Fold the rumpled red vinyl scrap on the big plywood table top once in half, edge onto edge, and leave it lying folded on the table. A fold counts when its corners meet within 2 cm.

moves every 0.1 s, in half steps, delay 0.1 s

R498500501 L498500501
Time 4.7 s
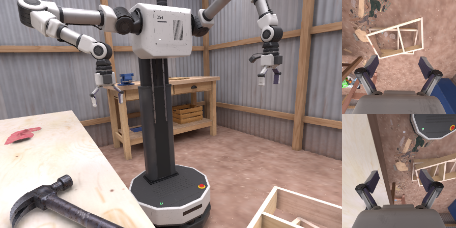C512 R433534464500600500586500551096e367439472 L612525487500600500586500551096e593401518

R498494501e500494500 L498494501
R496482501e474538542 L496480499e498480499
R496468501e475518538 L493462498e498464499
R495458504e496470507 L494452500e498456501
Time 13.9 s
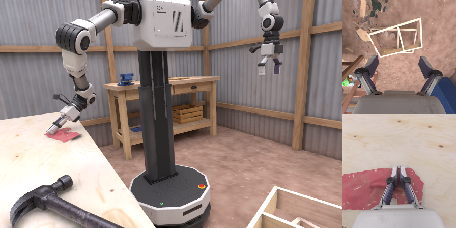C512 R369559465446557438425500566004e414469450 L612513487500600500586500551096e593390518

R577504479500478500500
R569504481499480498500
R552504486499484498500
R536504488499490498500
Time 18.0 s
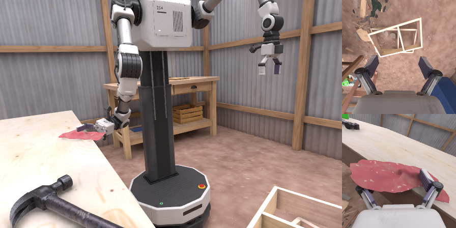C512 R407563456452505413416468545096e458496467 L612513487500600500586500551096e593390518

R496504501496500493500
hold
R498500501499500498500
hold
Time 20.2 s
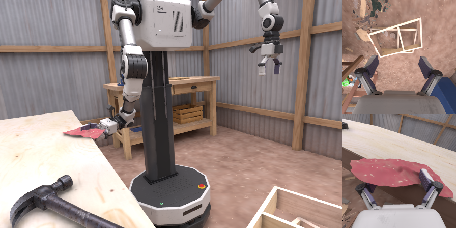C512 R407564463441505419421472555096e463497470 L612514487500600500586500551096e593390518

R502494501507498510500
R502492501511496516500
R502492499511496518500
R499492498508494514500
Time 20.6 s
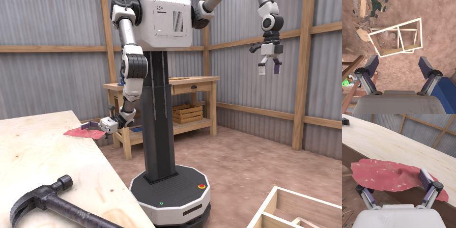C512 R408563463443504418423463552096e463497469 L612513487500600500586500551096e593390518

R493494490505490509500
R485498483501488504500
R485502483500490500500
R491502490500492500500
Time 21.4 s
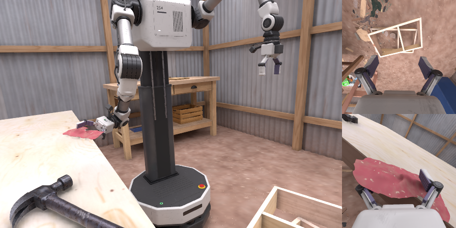C512 R406561459451503413422455543096e458497468 L612514487500600500586500551096e593390518

R498502501499500498500
R496506501497498488500
R492508502495498481500
R490508503494500479500
R492506502495502481500
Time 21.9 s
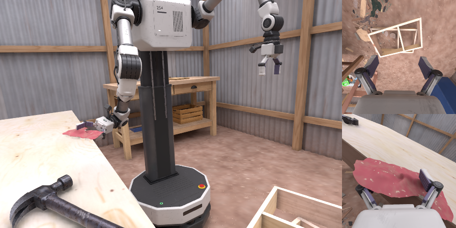C512 R406562459452505413418462543096e457497468 L612513487500600500586500551096e593390518

R495506504495502483500
R497504503496502487500
R496504501
R496502501499500496500
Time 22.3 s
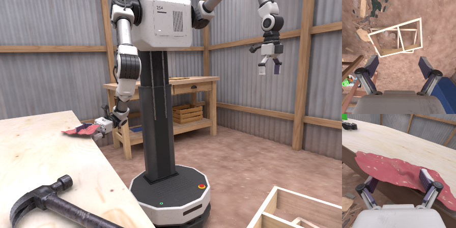C512 R405563460452508413415474545096e457497467 L612513487500600500586500551096e593390518

hold
R498502501
R498502499500500500500
hold
R498502501499500498500
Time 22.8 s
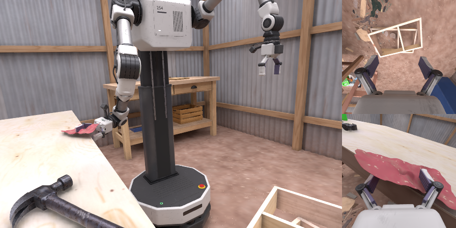C512 R405563460452509413414474545096e457497467 L612514487500600500586500551096e593390518

R500498500494502487500
R499496498487502475500
R500496500484502471500
R498496501483504469500
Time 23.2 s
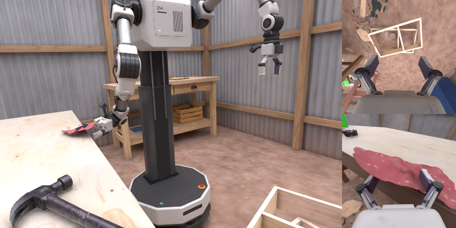C512 R405562460452509413413487547096e457496467 L612513487500600500586500551096e593390518

R497496503483504467500
R498498507483504467493
R496500509483504467500
R494500510482502464489
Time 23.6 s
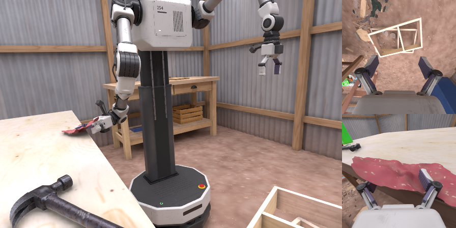C512 R404559461451508413414510549090e457495465 L612514487500600500586500551096e593390518

R494500508481502462500
R495502505481502462494
R496506507481504462500
R495506505481502462492
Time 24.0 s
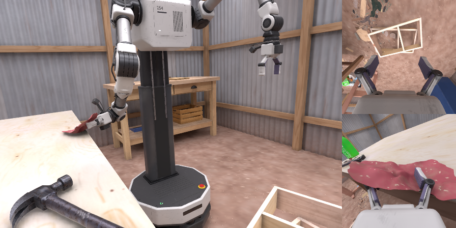C512 R403556463451507413419533548077e456495465 L612513487500600500586500551096e593390518

R494508508483502461500
R491506507484502465490
R491508507484504465500
R493506506483504469497
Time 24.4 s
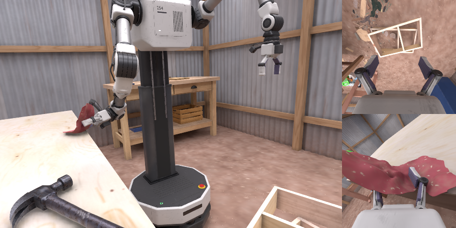C512 R401556465452509413430555545057e455495465 L612513487500600500586500551096e593390518

R497508503488502480497
R500508500
R501506498
hold
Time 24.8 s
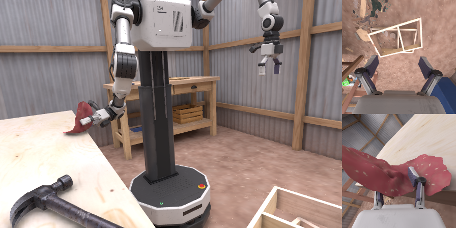C512 R400555466452509413436564542053e454496465 L612513487500600500586500551096e593390518

hold
R499506498
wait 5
R499504498
hold
R499506498
hold
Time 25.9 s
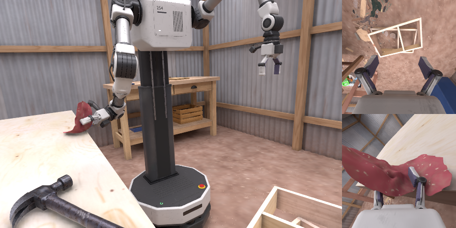C512 R400555466451509413437565542053e454495465 L612513487500600500586500551096e593390518

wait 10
R499504498
hold
R500506500
hold
hold
R499504498
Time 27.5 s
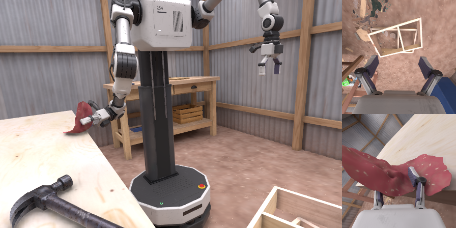C512 R400555466452509413437565542054e454495465 L612513487500600500586500551096e593390518

hold
R499506498
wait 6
R499504498
hold
hold
R500506500
hold
hold
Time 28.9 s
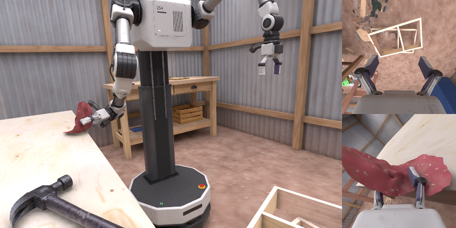C512 R400555466451509413437565542053e454495465 L612513487500600500586500551096e593390518

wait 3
R499504498
hold
hold
R497506503495500489500
R493508506490502480490
R491512507491502482490
R492516508495500491490
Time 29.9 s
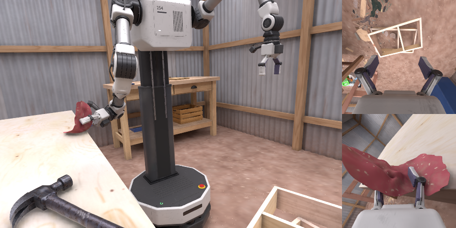C512 R400555466452509413441570540050e454496466 L612513487500600500586500551096e593390518

R493514506501500502490
R493516504505500509490
R494510502504500507490
R496508501502500501497
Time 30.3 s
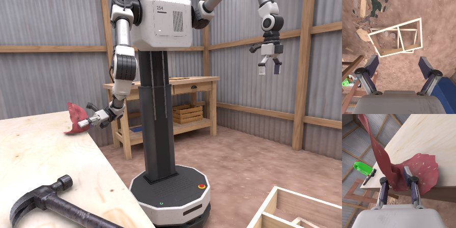C512 R399557468452508413441570540027e453498468 L612513487500600500586500551096e593390518

R498504499
hold
hold
hold
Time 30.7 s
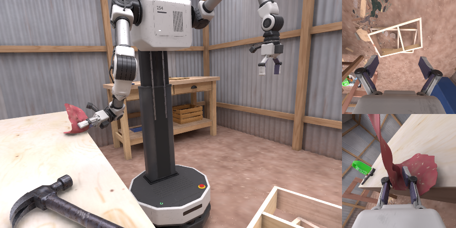C512 R398557468451509413440569540023e453498468 L612513487500600500586500551096e593390518

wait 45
R496506501501500504490
R494510502505498509490
R496510499508498514494
R498506499512498522500
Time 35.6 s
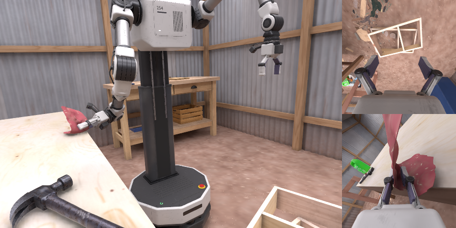C512 R398558468452508413437566541013e453498468 L612513487500600500586500551096e593390518

R500506500516498527500
R498508501516498529500
R498508499514496529500
R498508501514496529500
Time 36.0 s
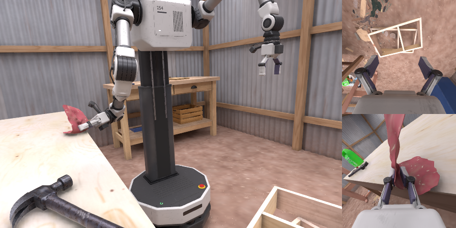C512 R398559468451508413425547546014e453498469 L612514487500600500586500551096e593390518

R498508501514498527500
R498508501513498525500
R498508501511498524500
R498508501510498522500
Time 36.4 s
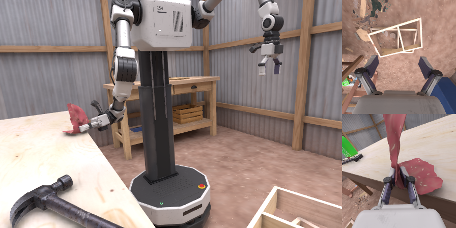C512 R399559468452506413416526548015e453499470 L612514487500600500586500551096e593390518

R498508499510500520500
R498508499510500514500
R498508501507500509500
hold
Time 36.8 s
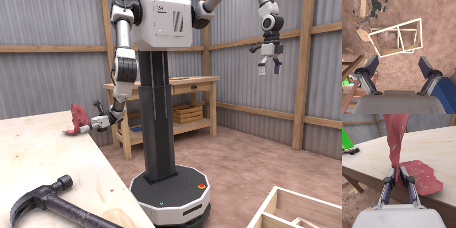C512 R399560468451505413413512549015e453500470 L612513487500600500586500551096e593390518

hold
hold
R496502501
R496496501502500499492
R498492501502500499492
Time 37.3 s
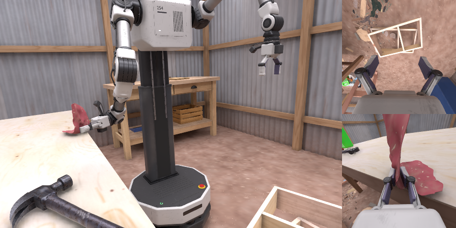C512 R399560468451504413413511549015e453500470 L612514487500600500586500551096e593390518

R498488501502500499493
R498490501
R498484501
R491448505504504505500
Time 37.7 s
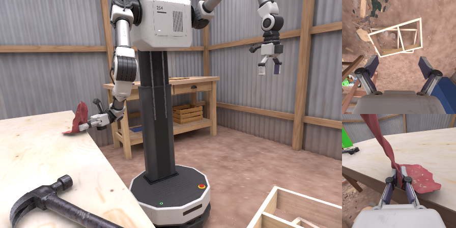C512 R399558468451506413413510549007e453499469 L612513487500600500586500551096e593390518

R484412509507510509500
R484410509500514500500
R487428506491516490500
R494458502484518480500
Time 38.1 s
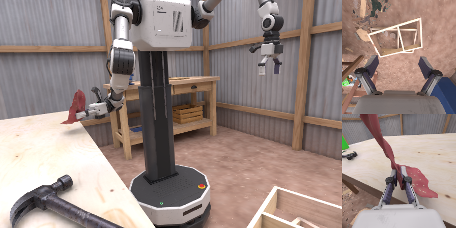C512 R397542469446507416416507554007e453490460 L612513487500600500586500551096e593390518

R498484499476520473500
R501496496467520463500
R503500495461520455500
R505500495455520450500
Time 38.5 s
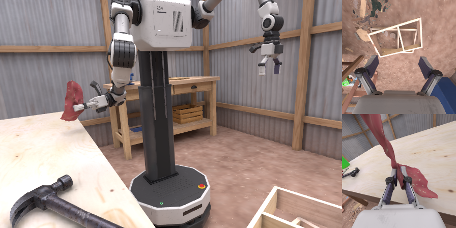C512 R396536469436507423429533562007e456484455 L612513487500600500586500551096e593390518

R505500495452520447500
R505500495450518447500
R503500495449518450500
R503502495449518452500
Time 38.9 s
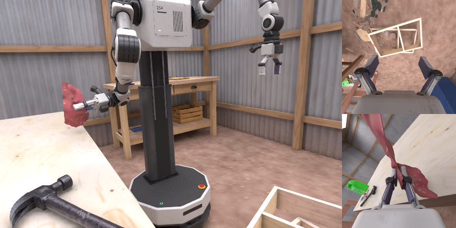C512 R398536468428507430458576550007e461480453 L612513487500600500586500551096e593390518

R503502495450516456500
R505502495451516460500
R503502495452516461500
R505504495452514461500
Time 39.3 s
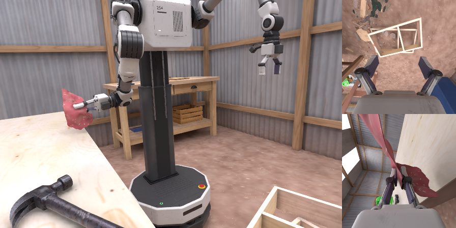C512 R399536467423507437493598520007e464476452 L612513487500600500586500551096e593390518

R503504495452514461500
R503506495451514464500
R503506495449514464500
R505508495449514464500
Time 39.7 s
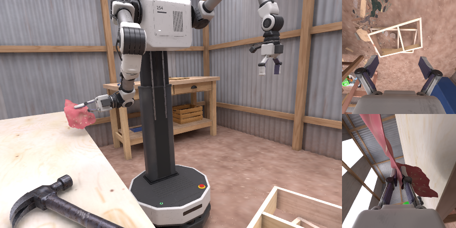C512 R400537466418507443521596482007e467474451 L612513487500600500586500551096e593390518

R505506495449512466500
R503506495460510474495
R501504498472506483500
R499504498485502490500
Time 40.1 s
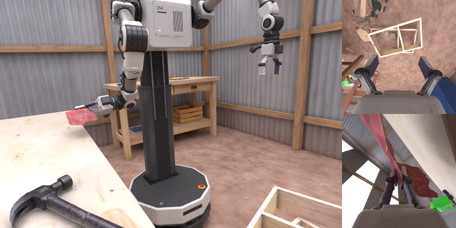C512 R402538464415508448539576448007e469472450 L612514487500600500586500551096e593390518

hold
hold
hold
hold
hold
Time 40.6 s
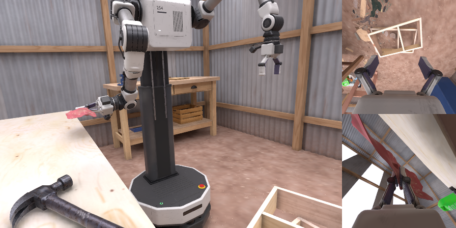C512 R402539464415508448541571443002e469472450 L612513487500600500586500551096e593390518

R488500495490502493500
R477502486479504485500
R467508478467506478500
R464512477458504474500
